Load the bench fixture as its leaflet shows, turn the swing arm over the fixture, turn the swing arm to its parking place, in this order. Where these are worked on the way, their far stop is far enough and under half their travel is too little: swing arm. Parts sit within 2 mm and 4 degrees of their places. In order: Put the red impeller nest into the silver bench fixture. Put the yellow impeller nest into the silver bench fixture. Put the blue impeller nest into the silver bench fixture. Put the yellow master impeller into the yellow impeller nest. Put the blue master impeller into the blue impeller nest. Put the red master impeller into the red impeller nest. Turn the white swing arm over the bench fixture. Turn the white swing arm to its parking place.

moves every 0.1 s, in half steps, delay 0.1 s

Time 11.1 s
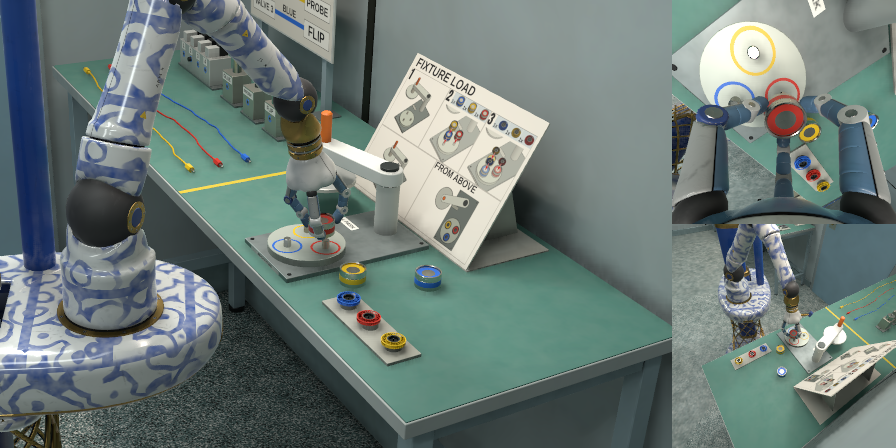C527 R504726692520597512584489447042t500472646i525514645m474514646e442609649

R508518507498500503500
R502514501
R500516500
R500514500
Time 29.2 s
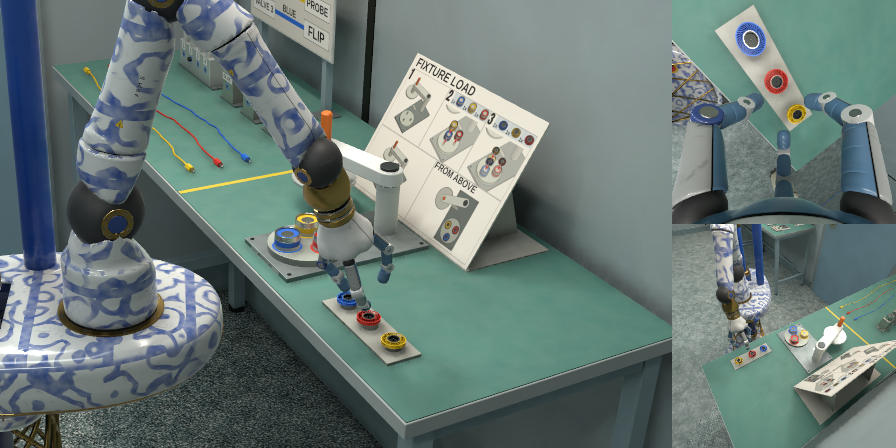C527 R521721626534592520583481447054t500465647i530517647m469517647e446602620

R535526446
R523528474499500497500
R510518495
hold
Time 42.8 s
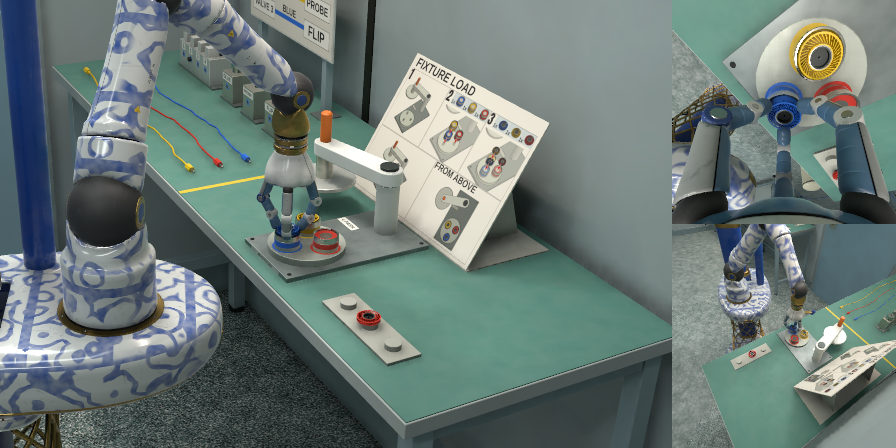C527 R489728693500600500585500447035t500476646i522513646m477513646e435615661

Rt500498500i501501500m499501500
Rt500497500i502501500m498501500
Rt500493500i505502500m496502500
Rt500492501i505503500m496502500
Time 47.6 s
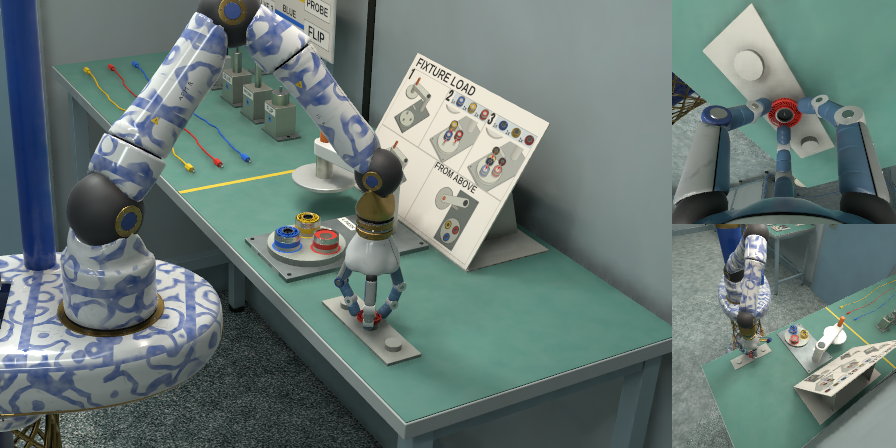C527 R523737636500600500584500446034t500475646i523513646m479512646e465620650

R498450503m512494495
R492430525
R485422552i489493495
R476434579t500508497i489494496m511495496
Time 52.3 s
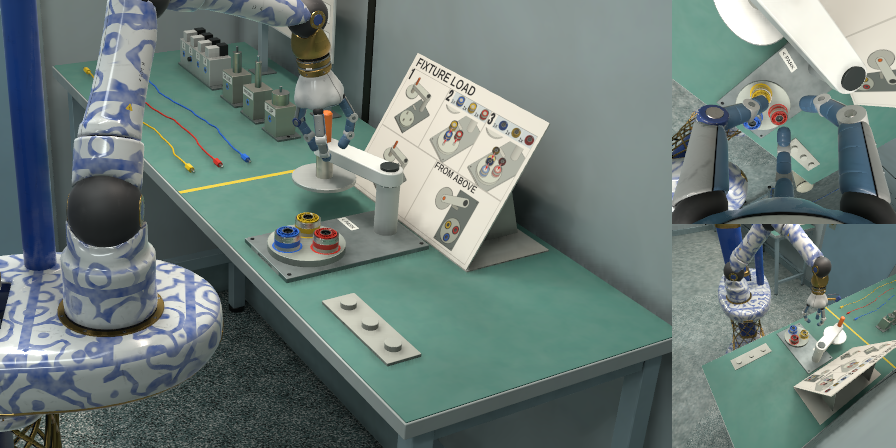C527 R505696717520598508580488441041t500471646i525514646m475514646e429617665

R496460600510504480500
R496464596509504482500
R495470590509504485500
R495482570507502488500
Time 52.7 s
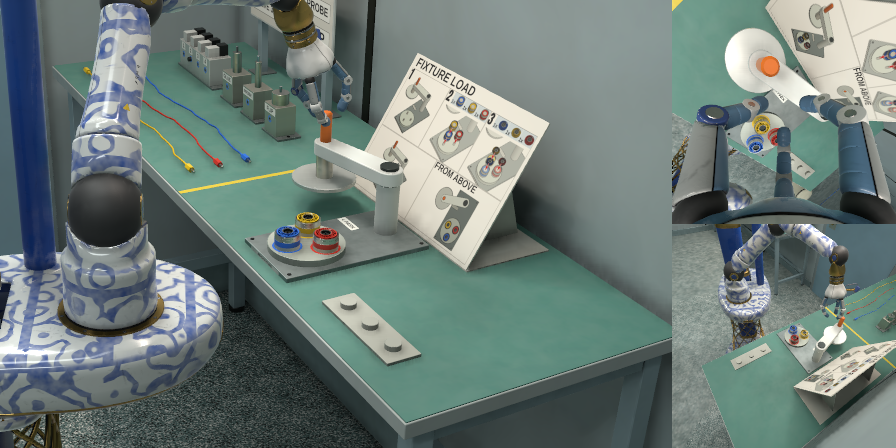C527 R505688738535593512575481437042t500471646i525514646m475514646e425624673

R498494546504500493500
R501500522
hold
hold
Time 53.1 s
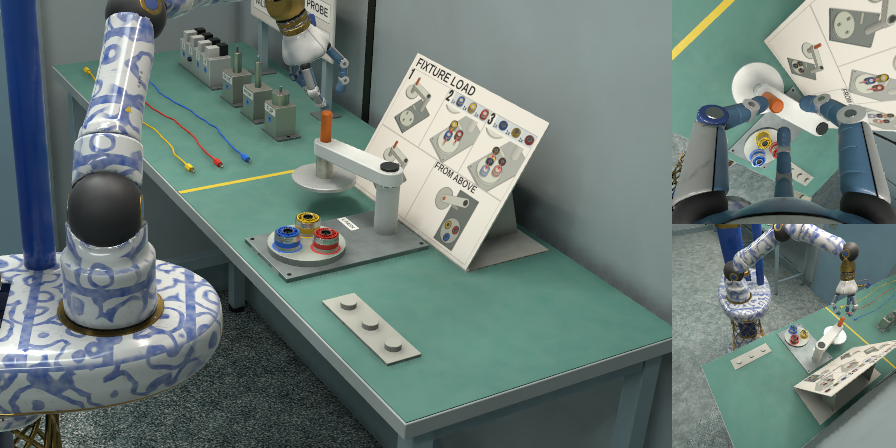C527 R504685749540591514573478435042t500471646i525514646m475514646e426630678

hold
R500500500
hold
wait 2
R501520498501500498500t500501500i499500500
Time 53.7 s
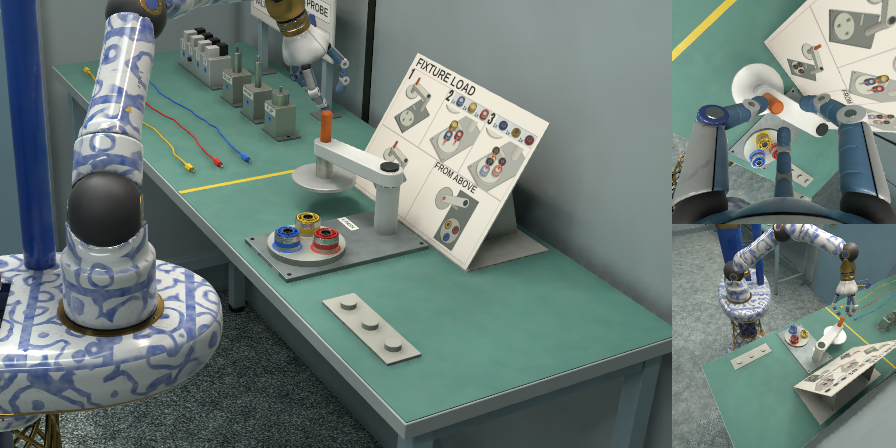C527 R504685749540590515573478435042t500471646i525514646m475514646e426630678

R504540498t500506499i493496498m507496498
R504550498t500502500i499500500m501499500
R502550497t500502499i497499499m503499499
R499542497t500508497i490494496m510494496
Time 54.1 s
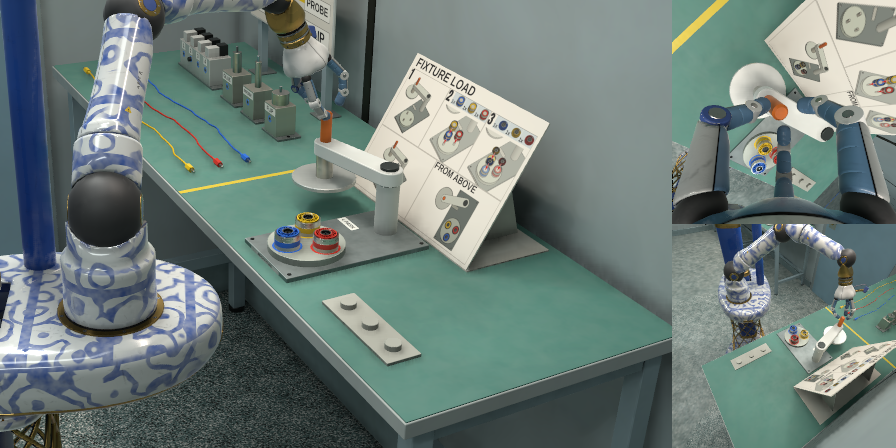C527 R505692749541590515573478435034t500475646i522512645m479512645e425631679

R500530500t500504501i497499501m503499501
R500516500t500507502i495497502m505497502
Rt500501500i497499500m502499500
Rt500512494i485491492m515491492
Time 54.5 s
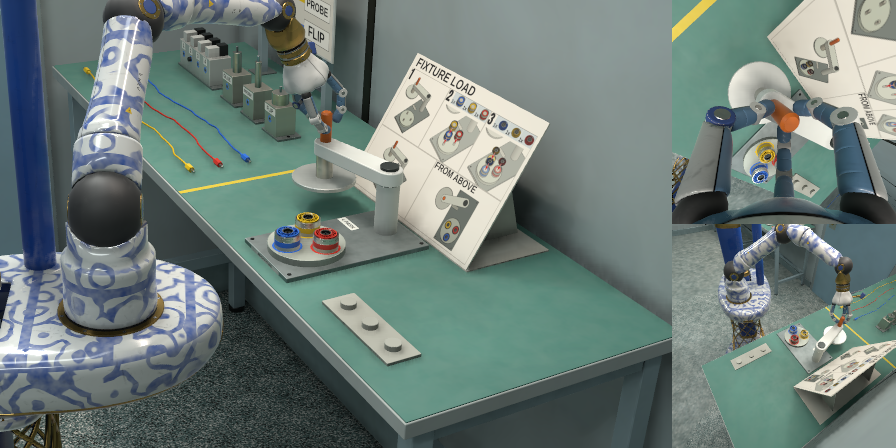C527 R505699749541590515573478435025t500479646i518510646m483510646e425632680

Rt500515491i480488487m520489487
R500498500t500512494i484491491m514492492
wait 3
Ri486491491
R500494500
hold
Rt500512494i484490490m515491491
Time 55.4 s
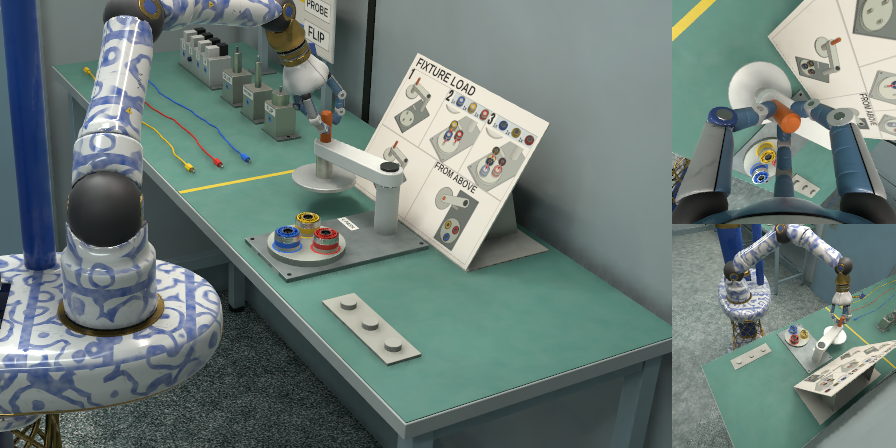C527 R505699749540590515573478435018t500482645i515509645m486508644e425632680

Rt500514493i482488488m517490489
Rt500516492i480487486m520489487
R497494498t500517491i479486485m521488486
R490494489501492498500e486488492
R482494480501482498500
R471494466500472500500
R467494454500464500500
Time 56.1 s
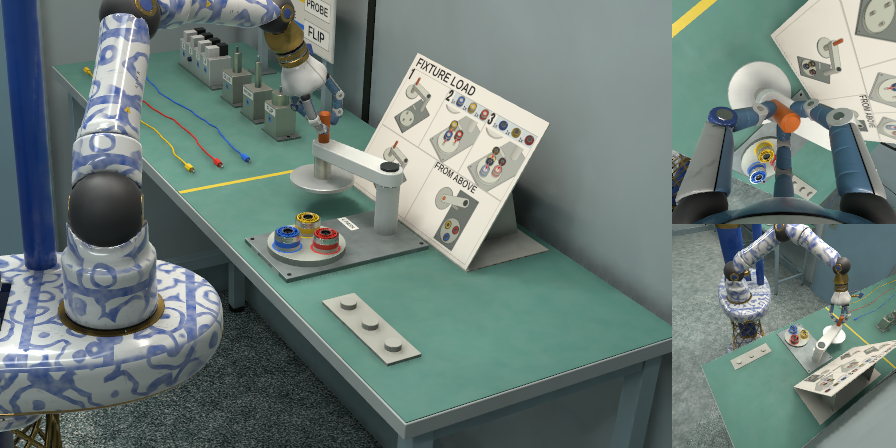C527 R504699747540590518577478440017t500482645i514508645m487507644e423630678

R465496442500458500500
R466496433500454500500
R472496430500452500500
R478496428500450500500
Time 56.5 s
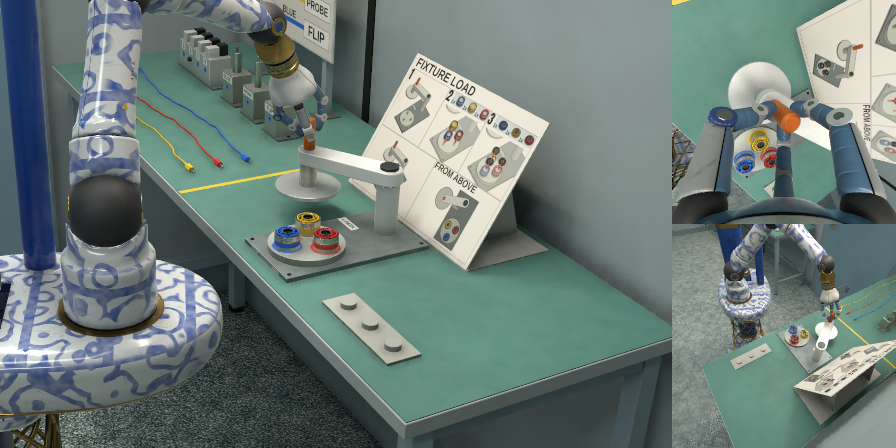C527 R496700737533590529591478465017t500482645i515508645m487507644e423616664

R484498425499450502500
R490498424499450502500
R497498424497452501500
R503498425498452499500
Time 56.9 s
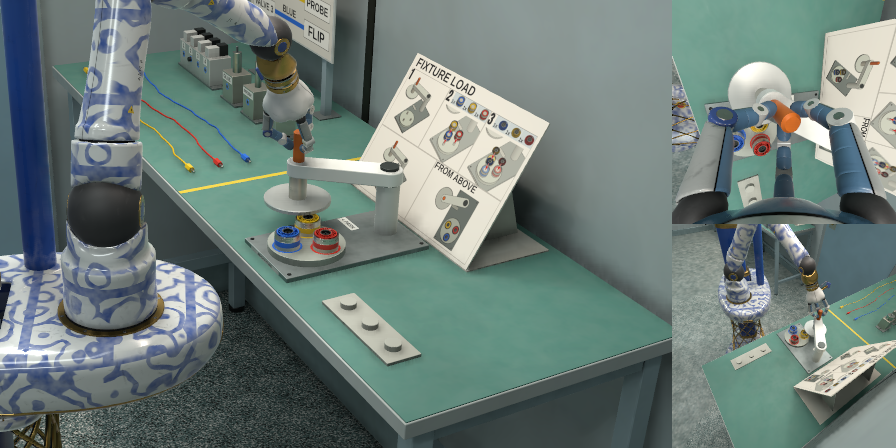C527 R492700722520590539598478500017t500482645i515508645m487507644e430606646

R511500427500450500500
R516500430501452503500i478485484
R518500439499458502500
R518500450500464500500
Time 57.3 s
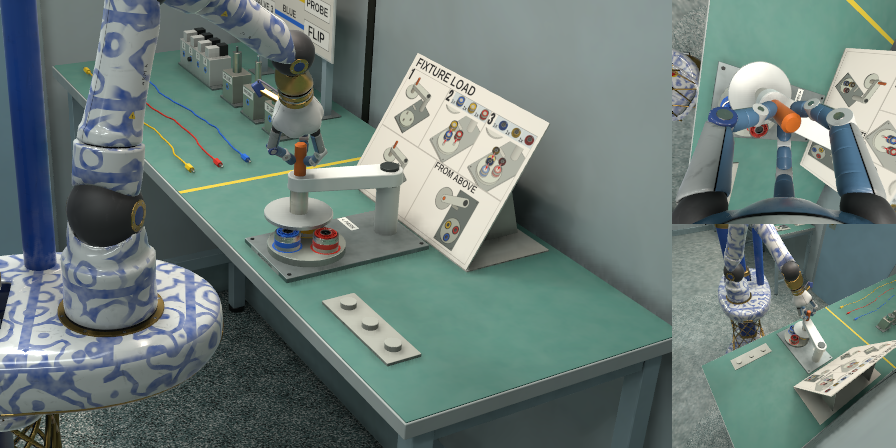C527 R494700707506590543592478533017t500483644i515509645m487508644e436603636

R514500464500474500500
R510500476500482500500
R508500484500488500500e504502509
R506500487500490500500
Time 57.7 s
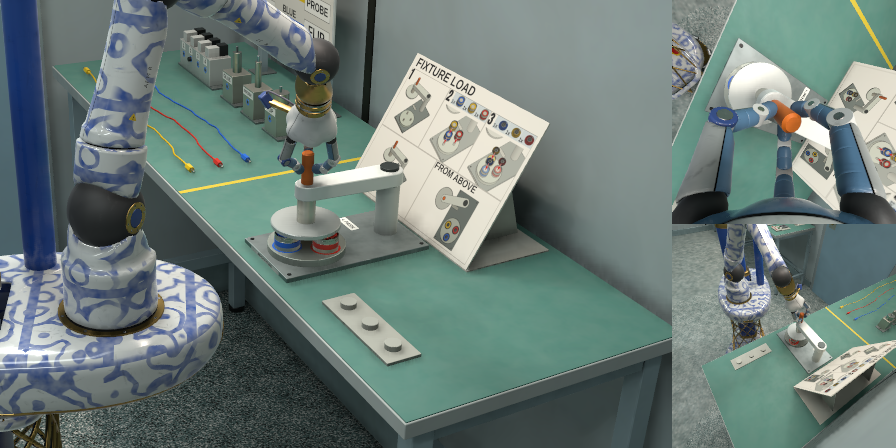C527 R497700699497590544583478551017t500483644i515509645m487508644e439603635

hold
hold
hold
R494500506498508499500
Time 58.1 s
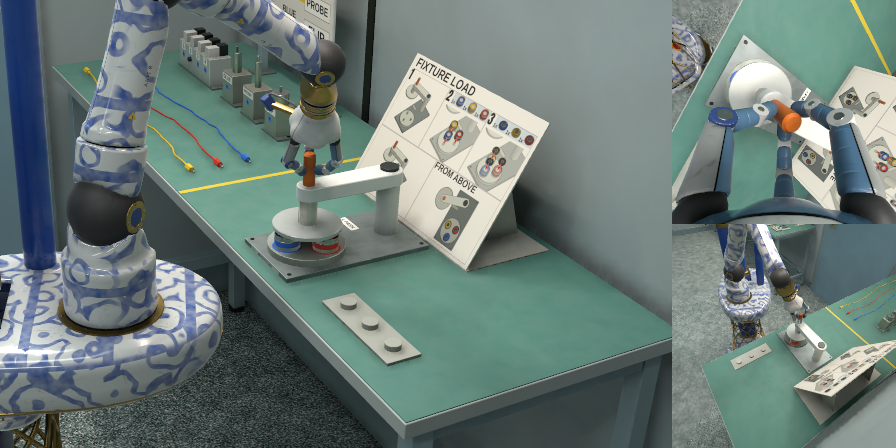C527 R498700698495590544581478555017t500483644i515509645m487508644e439604636

R487500518498518499500
R478500536500528500500
R475500553500536500500
R475498564500544500500
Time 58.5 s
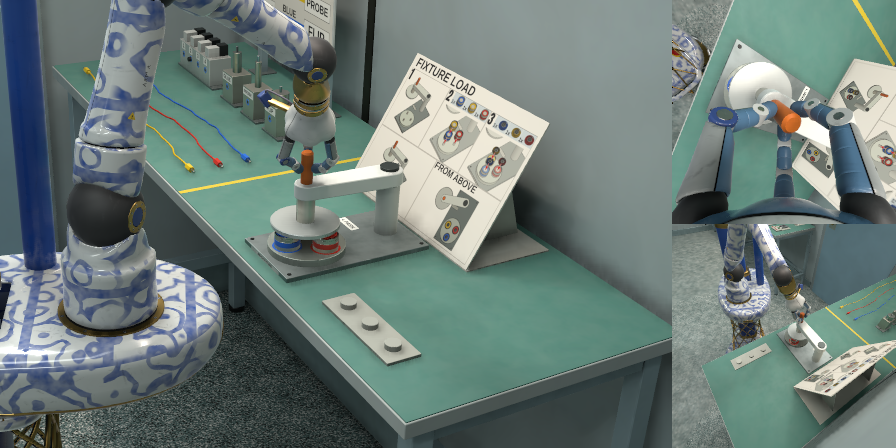C527 R496700701500590543586478545017t500483644i515508645m487508644e437603636

R478498571501548498500t500516492i478484483m519487487
R484498577503550499500
R490496578503552499500
R498496581501552498500
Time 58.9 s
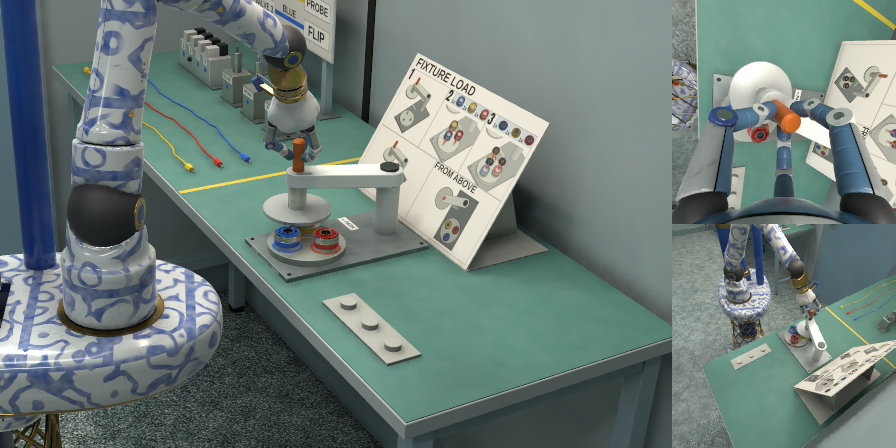C527 R493700715514590540597479515017t500482645i515508645m487508644e433604641

R505496580501550498500
R514496578502550497500
R518496574502550497500
R525496571502550497500t500514493i481487486m517490489
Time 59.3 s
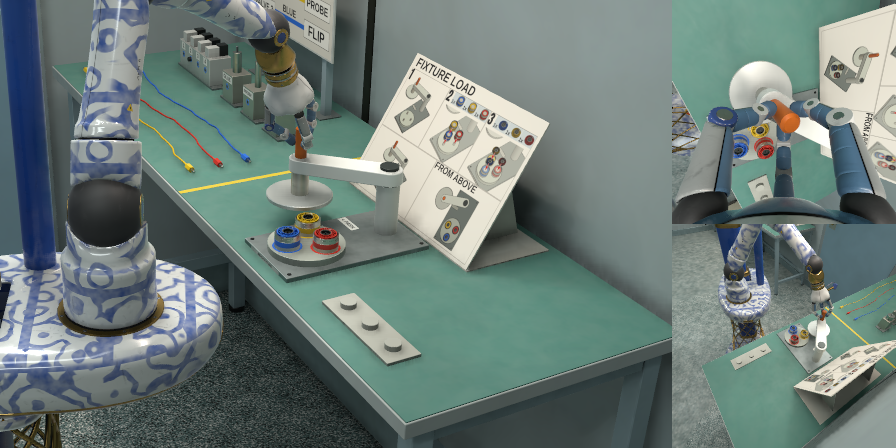C527 R494700730527591532596479479017t500482645i514508645m487507644e426611656

R531494568504548498500t500516492i480486485m518489488
R531494556504542498500t500517492i479485484m519488487
R529494545502534497500
R521494531502524497500
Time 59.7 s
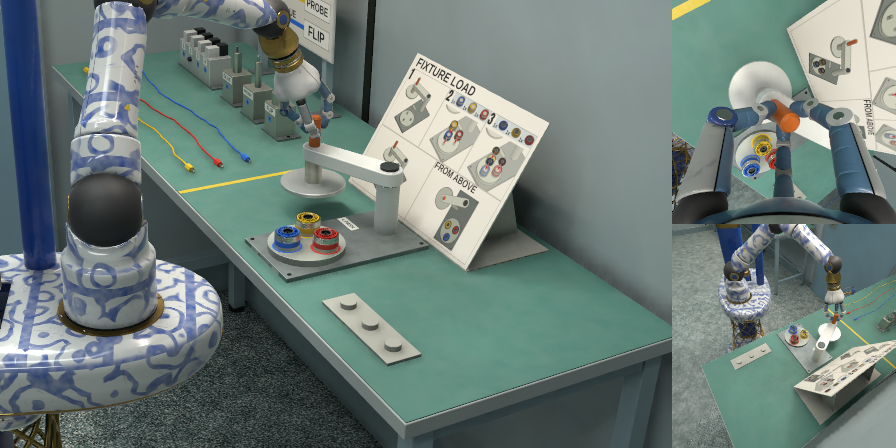C527 R501699744536591521583479448017t500482645i514508645m487507644e423624673

R515496521502518497500
R509496512501512498500
R507496509501508498500
R505496508
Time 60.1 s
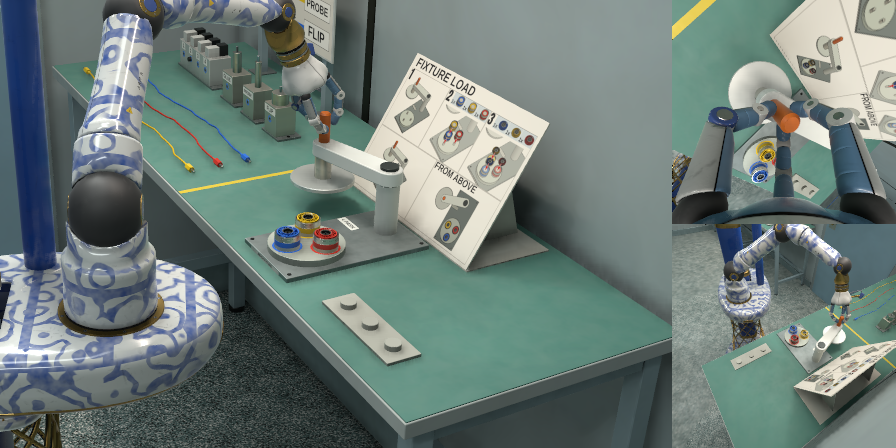C527 R505699748540591516574479436017t500482645i514508645m487507644e425631679

hold
R499496502501500498500
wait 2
R499494502t500513494i484488489m515491491
R499492502t500504498i494496497m505497497
Rt500499500i501500500m499500500
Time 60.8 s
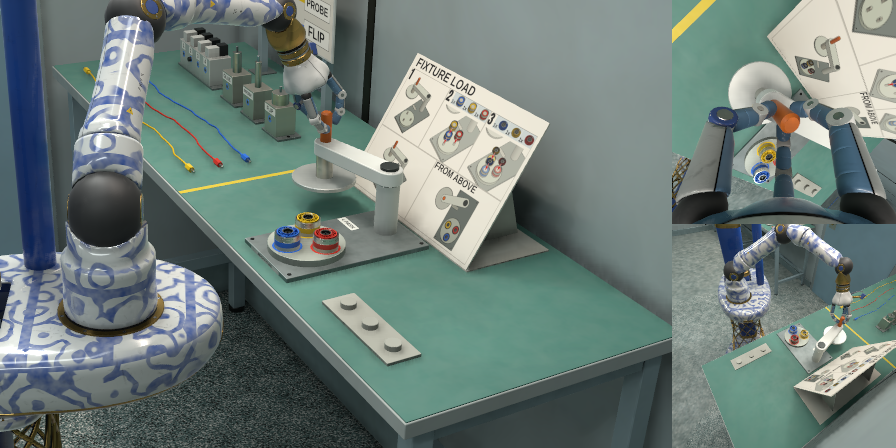C527 R505699749540590515572479434017t500482645i514508645m486507644e426632680

R499490502t500499500i501500500m499500500
R500484500t500498500i502500500m500500499
R500476500t500497500i502501500m500501499e497498498
R498462499t500494501i506504500m496503500e498496496
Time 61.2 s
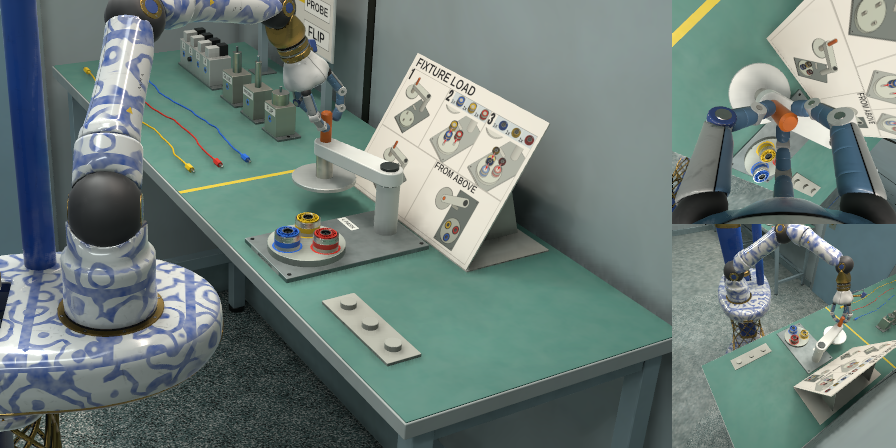C527 R505697749541590515572479434022t500480645i516509645m483509645e425632680

R495450497t500488501i512507501m489508501
R487438494t500488501i512507501m487509501
R476434490i509506501m490506501
R468440488t500495500m495503501
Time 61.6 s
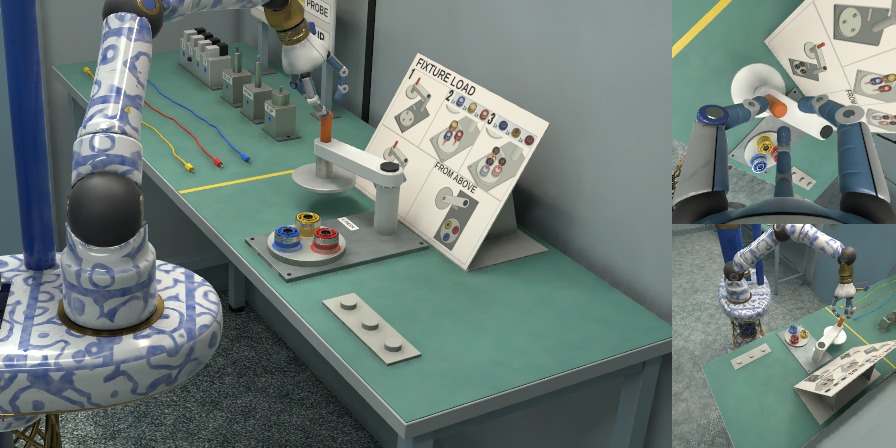C527 R504687749541590516572479434044t500469646i525514646m474515646e425629678

R464456486i503502500
R471470487
R480480490
R489490496
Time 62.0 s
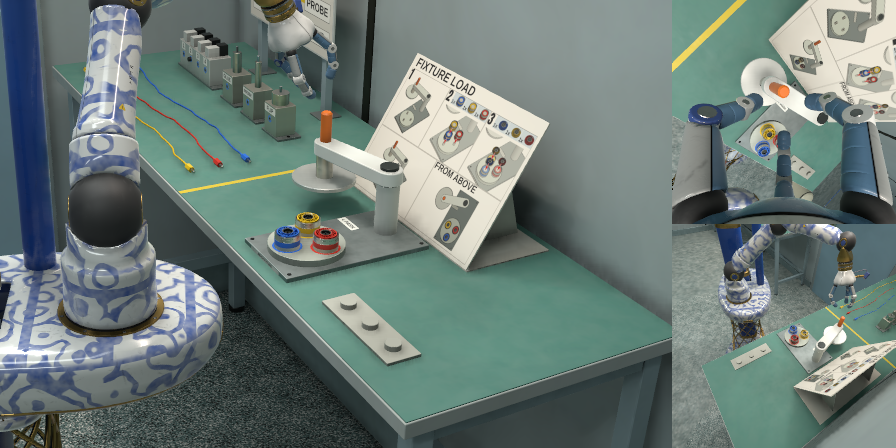C527 R497677746541590516573479435055t500465646i530518646m469518647e421624673

hold
R500500500
hold
hold
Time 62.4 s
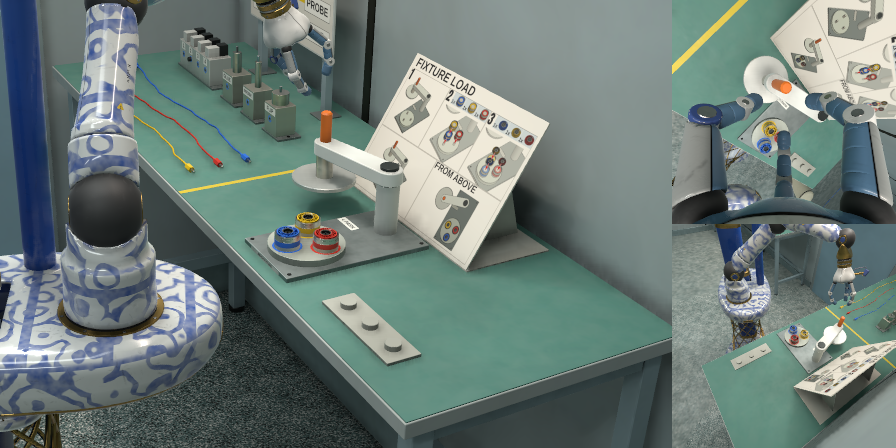C527 R496676746541590515572479434055t500464646i531518646m469518647e420623672

hold
hold
R500502500
hold
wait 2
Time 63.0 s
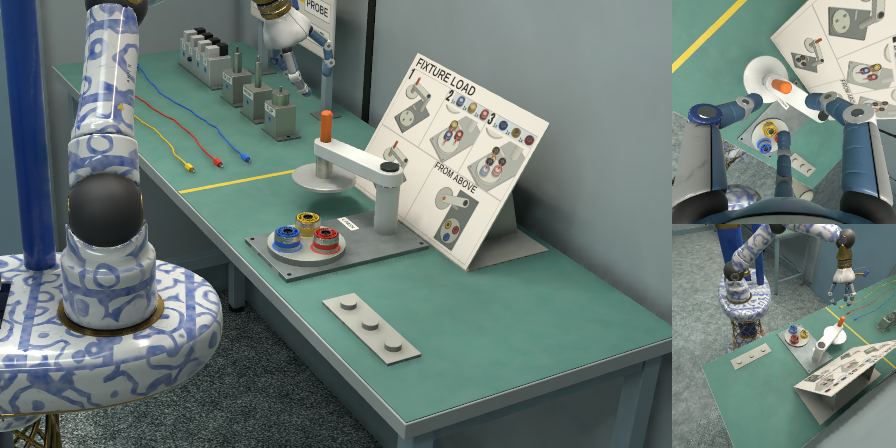C527 R496677746541590515572479434055t500464646i531518646m469518647e420623672

hold
hold
hold
hold
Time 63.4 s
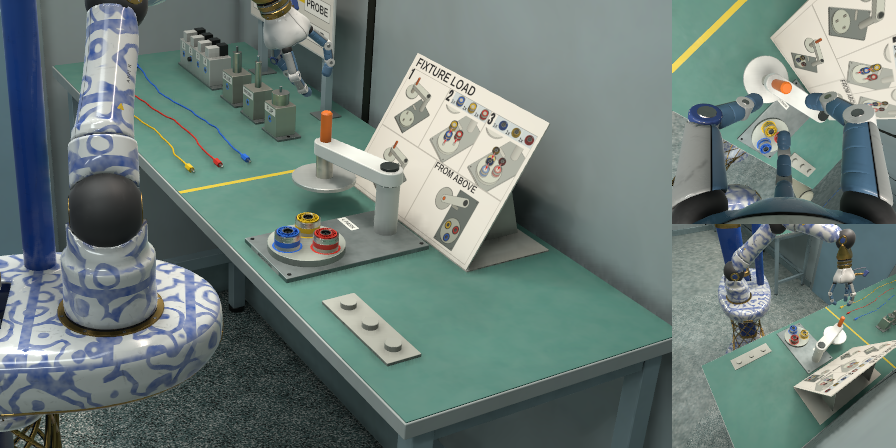C527 R496677746541590515572479434055t500464646i531518646m469518647e420623672

hold
hold
hold
hold
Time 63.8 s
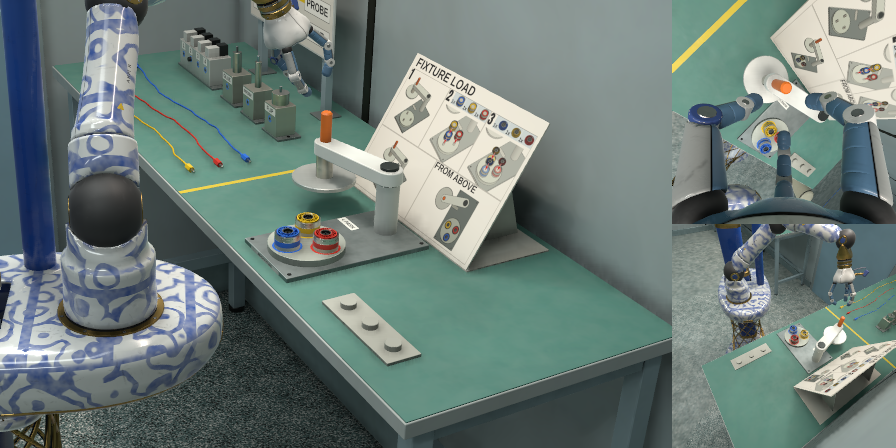C527 R496677746541590515572479434055t500464646i531518646m469518647e420623672

done
